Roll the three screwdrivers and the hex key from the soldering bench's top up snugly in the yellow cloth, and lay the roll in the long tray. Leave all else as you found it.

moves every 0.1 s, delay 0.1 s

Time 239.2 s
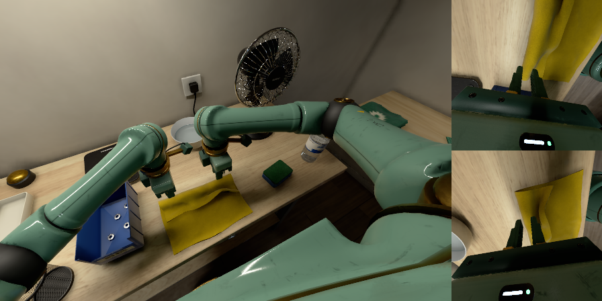C550 R496622322500600501542500409026e569567327 L461623307500600501542500409025e411586257 E475550

R516502463500500499505 L521501461500500500506
R517508462 L520507457e497507491
R517514465 L518512459
R514518472e508517491 L514516469
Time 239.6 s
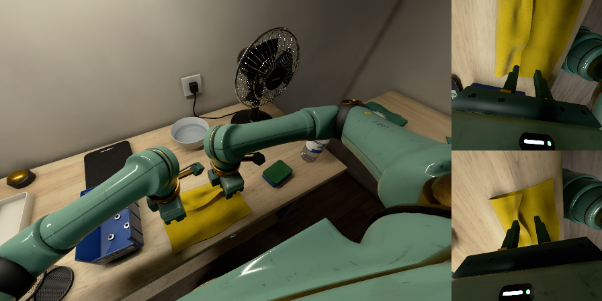C550 R503625306501600501542501409030e573569325 L470625290500600501542501409031e410589253 E475550

R509519481 L510518480
R505517489 L507516488e507515487
R502514495500500500504 L504513493499500500504
R501508498 L502508496
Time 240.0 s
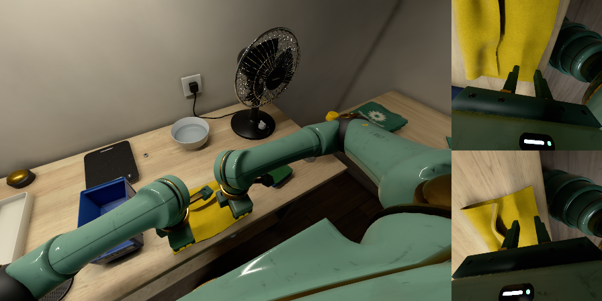C550 R507633299501600501542500409030e575575322 L474632282500600501542501409031e412595248 E475550

R501502499500500500497
L500499500500500500497
hold
hold
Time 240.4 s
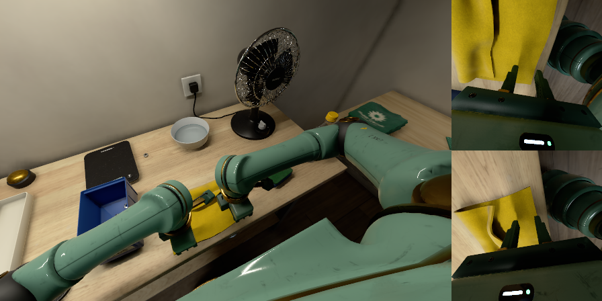C550 R507634299501600501542500409032e575576321 L474633281500600500542500409032e412596248 E475550

L500500500
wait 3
R498495503500500500496 L499494504500500500496
R496489507500499501488 L498489509500499500488
R493485512499499501500 L497486515
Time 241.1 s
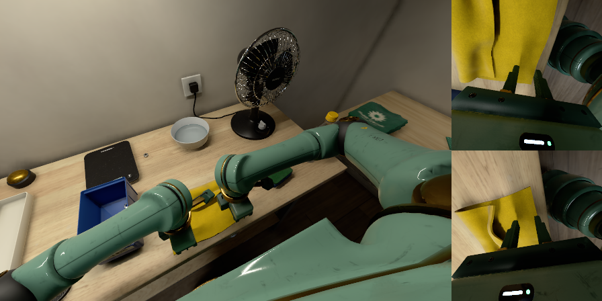C550 R506632300501600501542501409020e575574322 L473631283500600500542500409020e412594250 E475550

R491484517499500500491 L497485522500500499491
R489487523 L496487529e506492513
R487490527500500500496 L496490534500500500496
R486494528 L495494535
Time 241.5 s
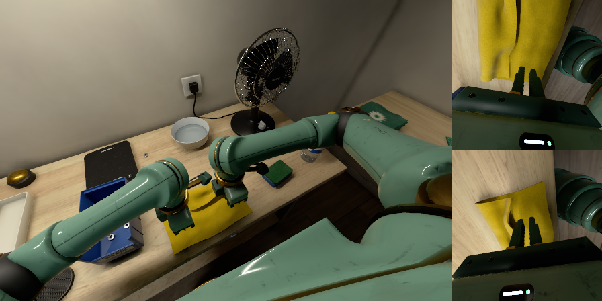C550 R502626308500600500542500409004e572570325 L472626293501600500543499410004e414589256 E475550

R485498527500500500495 L495498533501500500495
R487504523 L495504527e514504503
R491509517 L494509521
R494510512 L495509516
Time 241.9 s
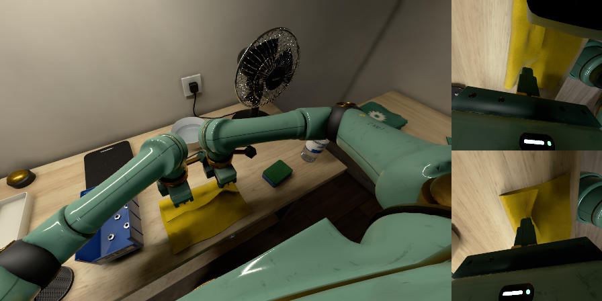C550 R496627319501600499542499409000e568570326 L470626307501600500543499409000e419589258 E475550

R497509508501500501500 L497508511
R499505504 L499505506
hold
L500500499
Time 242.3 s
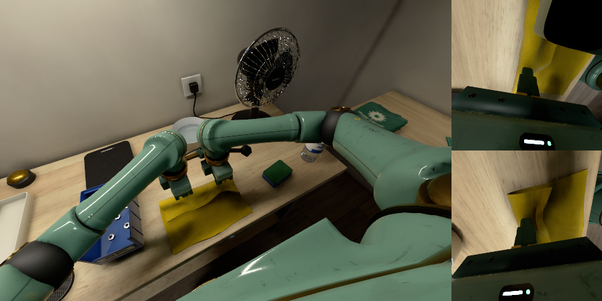C550 R495630323500600500542500409000e567571325 L469629311501600500543500410000e421591258 E475550

hold
hold
hold
hold
L500500499499500501500
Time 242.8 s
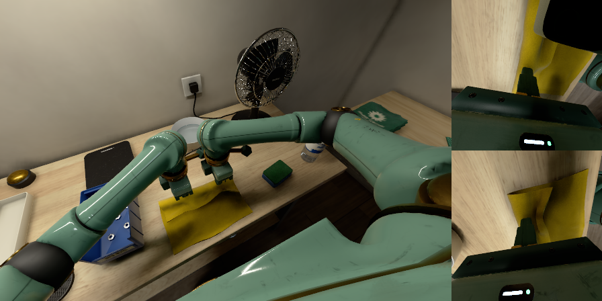C550 R495630323500600500542500409000e567572325 L469629311501600501543500410000e421591258 E475550

R500501500
L500501500
hold
R500500499
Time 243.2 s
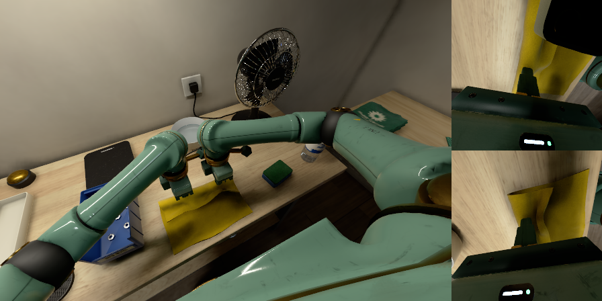C550 R495631323500600500542500409000e567572325 L468630311500600500543500410000e421590259 E475550

L500500499
hold
hold
hold
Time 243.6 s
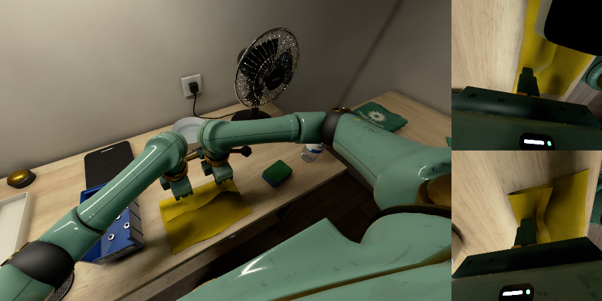C550 R495631323500600500542500409000e567572325 L468630311500600500543500410000e421591259 E475550

R500500500
R500501500
R500502500
R500503500
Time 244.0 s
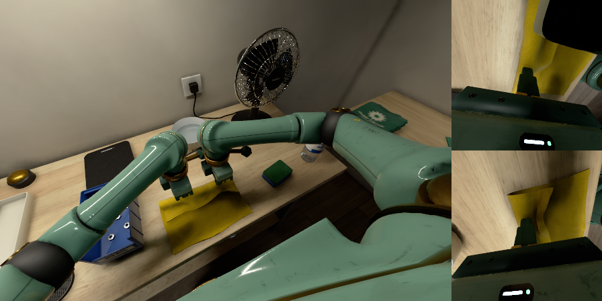C550 R495631323500600500542500409000e567572325 L468630311500600500543500410000e421591259 E475550

R500504499
R500503499
R500502500
R500502500
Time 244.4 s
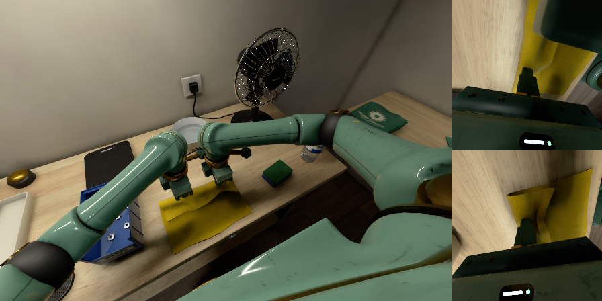C550 R495633323500600500542500409000e567573325 L468630311500600500543500410000e421591259 E475550

R500503499
R500503499
R500503499
R500499499
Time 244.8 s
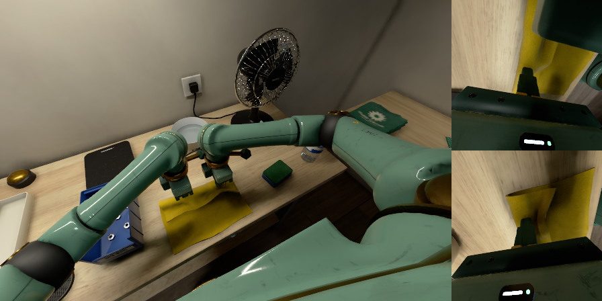C550 R495634323500600500542500409000e567574325 L468630311500600500543500410000e421591259 E475550

hold
hold
hold
hold
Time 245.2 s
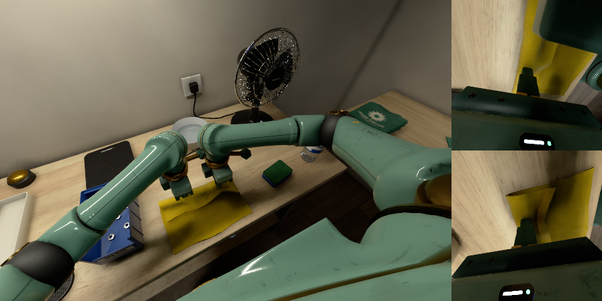C550 R495633323500600500542500409000e567573325 L468630311500600500543500410000e421591259 E475550

hold
hold
R500500500500500499500
hold
